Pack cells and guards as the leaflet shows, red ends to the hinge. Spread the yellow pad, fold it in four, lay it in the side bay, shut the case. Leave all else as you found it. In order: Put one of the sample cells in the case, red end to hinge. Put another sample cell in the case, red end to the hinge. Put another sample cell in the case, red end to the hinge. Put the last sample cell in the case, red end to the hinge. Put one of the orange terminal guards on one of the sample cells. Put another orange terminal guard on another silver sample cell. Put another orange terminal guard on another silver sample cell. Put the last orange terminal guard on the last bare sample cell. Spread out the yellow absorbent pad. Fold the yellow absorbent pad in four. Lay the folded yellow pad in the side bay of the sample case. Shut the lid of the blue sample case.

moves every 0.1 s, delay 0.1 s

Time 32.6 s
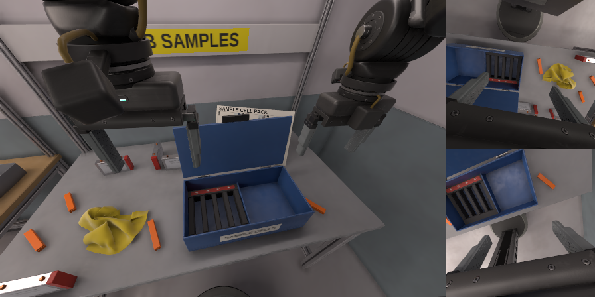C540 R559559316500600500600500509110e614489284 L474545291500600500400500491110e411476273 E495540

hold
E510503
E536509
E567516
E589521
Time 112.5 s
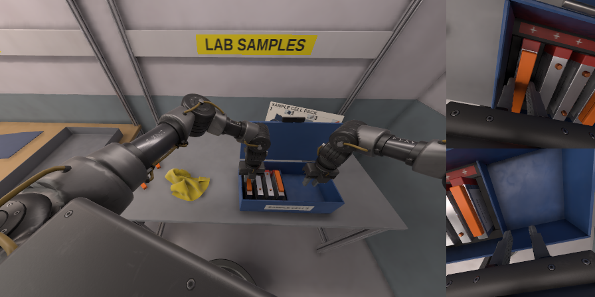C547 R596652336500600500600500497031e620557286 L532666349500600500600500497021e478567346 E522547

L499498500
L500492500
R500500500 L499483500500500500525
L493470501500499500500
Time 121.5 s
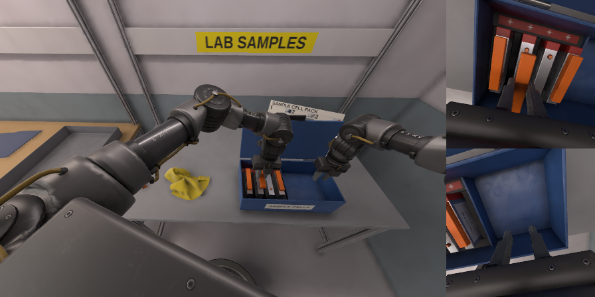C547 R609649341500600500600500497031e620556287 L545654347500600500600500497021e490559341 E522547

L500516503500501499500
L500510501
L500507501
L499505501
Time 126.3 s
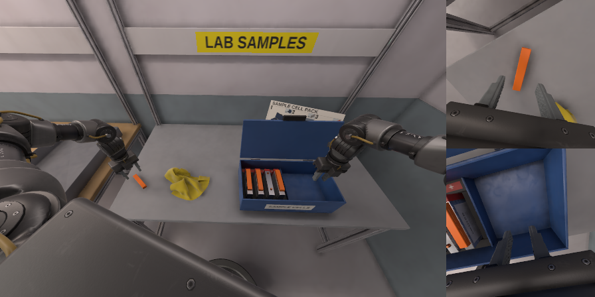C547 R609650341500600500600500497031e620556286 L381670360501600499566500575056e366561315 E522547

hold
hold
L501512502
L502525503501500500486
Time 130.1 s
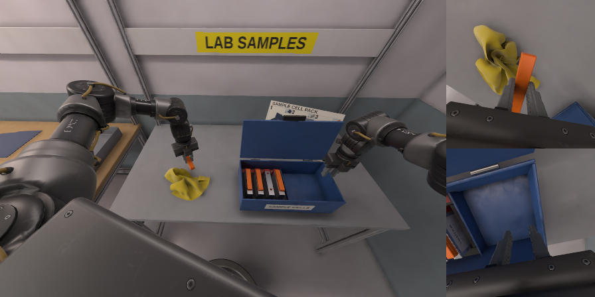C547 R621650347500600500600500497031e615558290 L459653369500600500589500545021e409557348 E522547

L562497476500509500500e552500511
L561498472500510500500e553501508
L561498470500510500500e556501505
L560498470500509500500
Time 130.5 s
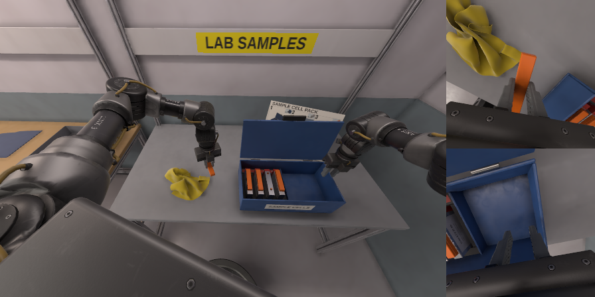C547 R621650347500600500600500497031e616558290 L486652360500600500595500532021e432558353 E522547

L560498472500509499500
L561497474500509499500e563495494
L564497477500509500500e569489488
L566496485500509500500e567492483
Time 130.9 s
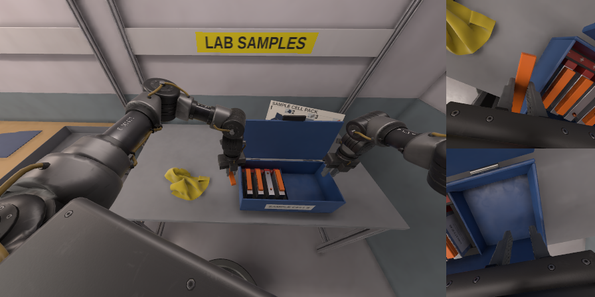C547 R621650347500600500600500497031e615558290 L512652348500600500598500519021e457558353 E522547

L567497491500509500500
L565498497500509499500
L562498500500509499500
L549498503501507499500
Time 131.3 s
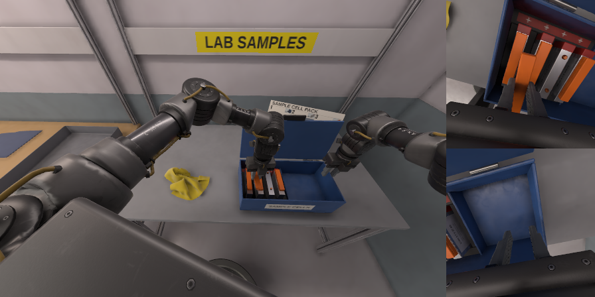C547 R621650347500600500600500497031e615557290 L541650343500600499600500505021e486556343 E522547

L536498503501505499500
L518499503501503500500
L505500502
hold
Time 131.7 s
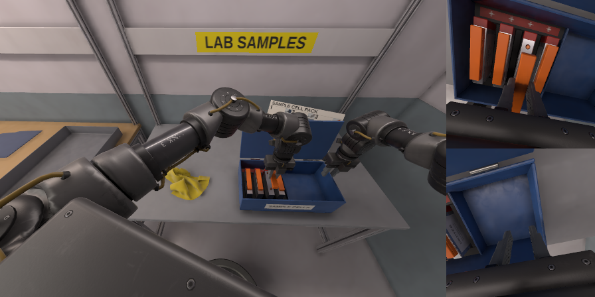C547 R621650347500600500600500497031e615557290 L557650344500600500600500497021e501557333 E522547

hold
hold
hold
hold
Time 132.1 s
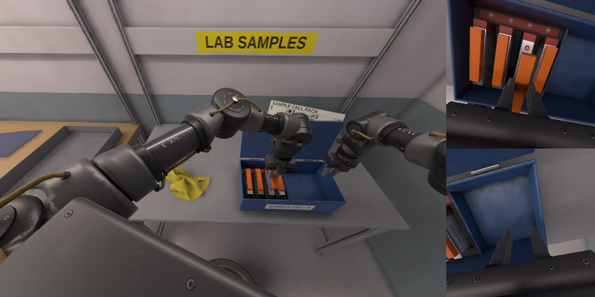C547 R621650347500600500600500497031e616557290 L557650344500600500600500497021e502557332 E522547

R500500499
hold
R500500500
hold
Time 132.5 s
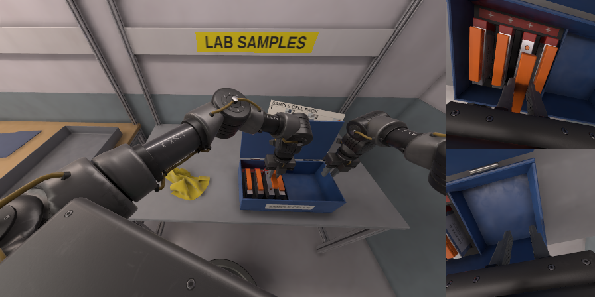C547 R621650347500600500600500497031e616557290 L557650344500600500600500497021e502557332 E522547

hold
L500509505
L500518510
L500522511
R500500500 L500521508
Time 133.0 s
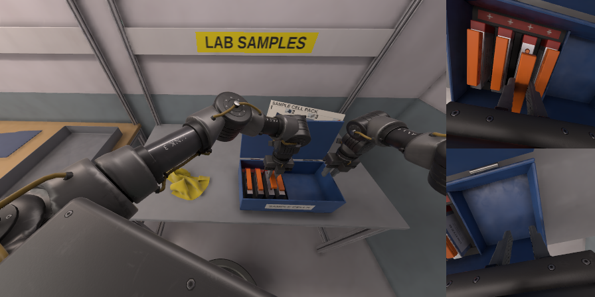C547 R621650347500600500600500497031e616558290 L557654347500600500600500497021e503560331 E522547

L500517504
L500512501
L500507500
L500507499
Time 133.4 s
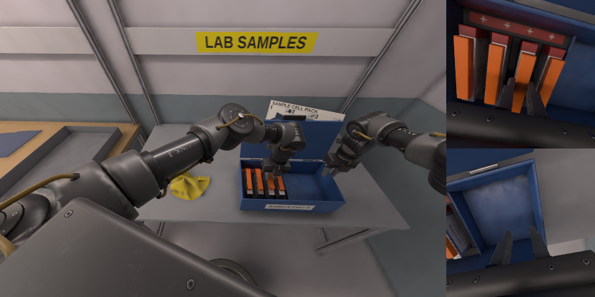C547 R621650347500600500600500497031e616558290 L557661349500600500600500497021e505566329 E522547

L500507500
L500506500
hold
hold
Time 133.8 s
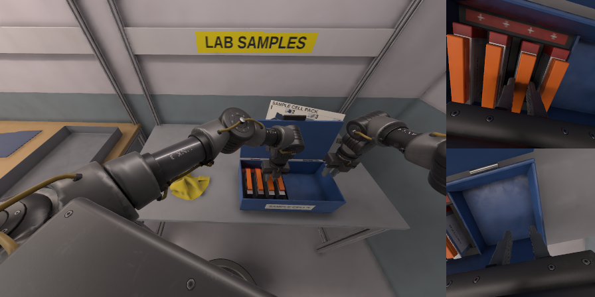C547 R621650347500600500600500497031e616558290 L557664348500600500600500497021e505568328 E522547

hold
R492499489500497500500 L499500500499500500515
R482499477500494500500e524489482 L500500500499500500510
R470499464500490500500e529489476
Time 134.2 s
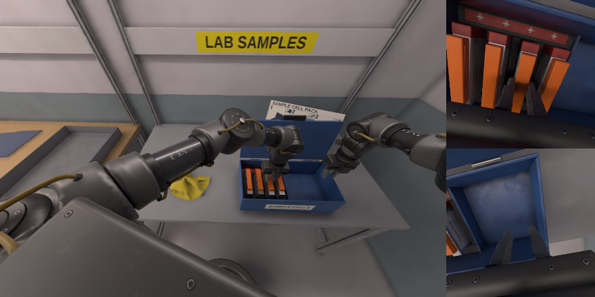C547 R619650343500600500600500500031e618557288 L557664348500600499600500497021e506568328 E522547

R460500455500486501500e528491476 L499499499
R455500452500485501500 L499493500
R453498452500485501500 L499486500
R453499450499484500500 L496473498
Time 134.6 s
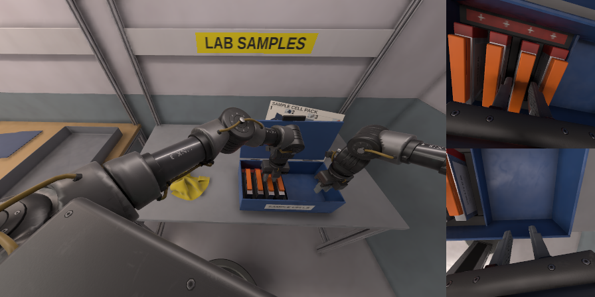C547 R602650325500600501598500520031e629554279 L557663349500600499600500497031e505568328 E522547

R454500449499484500500e503499497 L489463495
R453500450499485501500e498501503 L474470484
R454500452499485501500e492503509 L458484472
R454500453499485500500e485505516 L450493467
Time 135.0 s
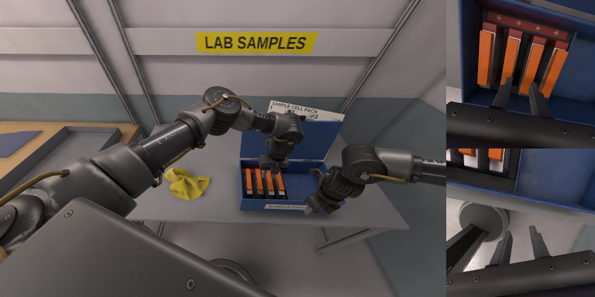C547 R583650304500600501591500542031e630553277 L550651344500600500600500497031e496558337 E522547

R454499453499485500500e477505522 L449498466e458495522
R463499460499488500500e474501522 L459501472e470498515
R475500471500491501500e476494520 L472500480e481499508
R487501484500495501500e483492513 L485501488
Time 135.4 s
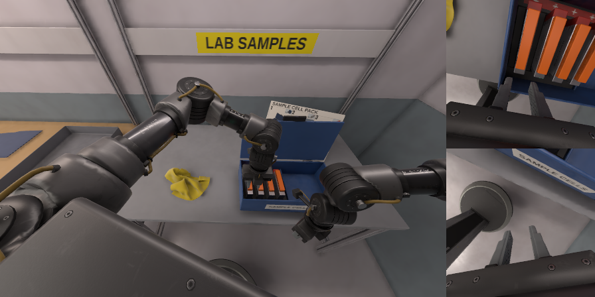C547 R566650285500600500581500559031e622555285 L531650331501600500600499497031e480555346 E522547

R497500495e494496505
hold
hold
L499500499500500500500
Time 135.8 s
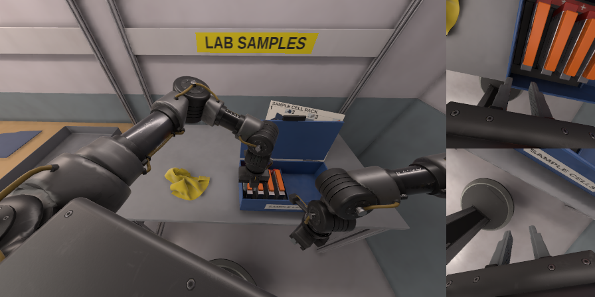C547 R564650283500600500579500561031e618553288 L529650329500600500600500497031e476556347 E522547

hold
L499500500 B501500502
B503500508
R500500500 B507500517
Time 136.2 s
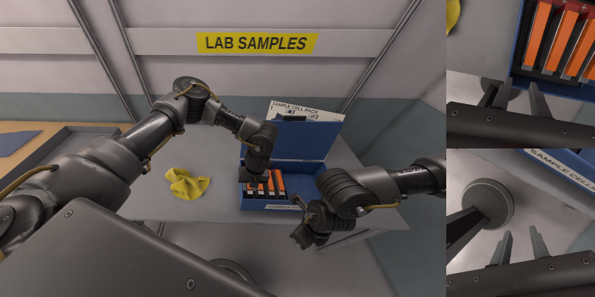C547 R564650283499600500579500561031e618553288 L529650329500600500600500497031e477556348 E522547

B512500526
R499500502 B516500535
L499501502 B519501545
R499500502 B523501553
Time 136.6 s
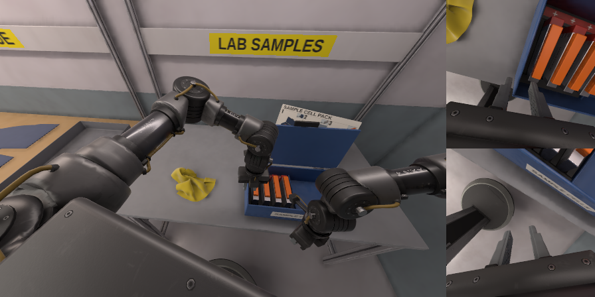C547 R564650283499600500579500561031e618553286 L528650329500600500600500497031e478556347 E522547

L498500501 B526501559
B529502565
R499500501499499500500 B531502570
L499500500 B533502575
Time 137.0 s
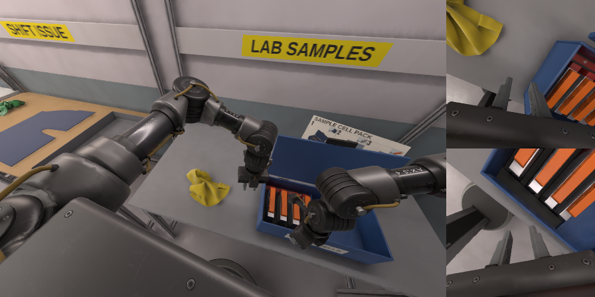C547 R564650283499600500579500561031e619553284 L528650329500600500600500497031e479556347 E522547

B534503578
B535503580
B536503580
B536503579
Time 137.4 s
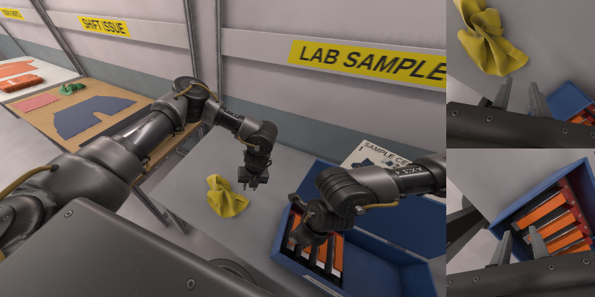C547 R563650283499600500579501562031e619553283 L528650329500600500600500497031e479556346 E522547

B535503579
B535503577
B532502572
B531502569
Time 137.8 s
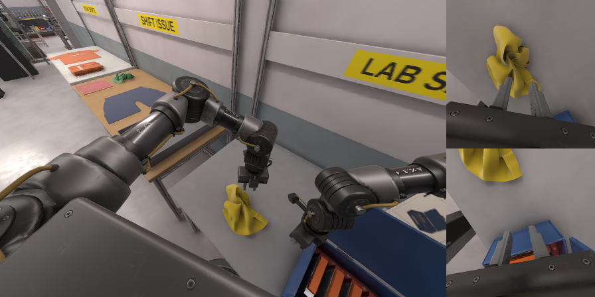C547 R563650283499600499579501562031e619553283 L528650329500600499600500497031e479556346 E522547

B529502565
B526502559
B523502551
B519501543
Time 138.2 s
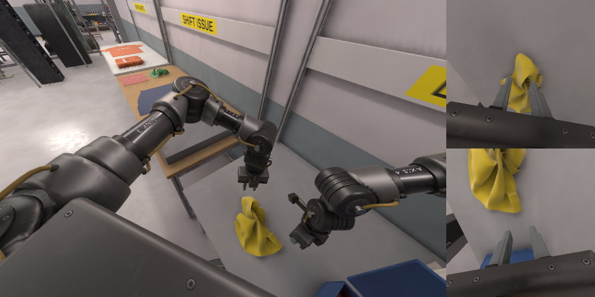C547 R564650283499600499579501562031e619553284 L528650329500600499600500497031e478556346 E522547

B515501534
L501499498 B511501527
L501499498 B508501518
R501500498 L501499498 B504501509
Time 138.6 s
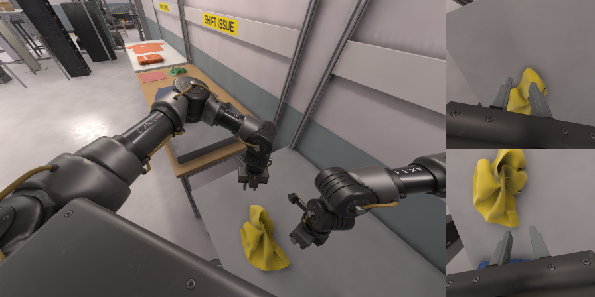C547 R564650283499600499579501562031e618553287 L528650329500600499600500497031e477556347 E522547

hold
hold
hold
hold
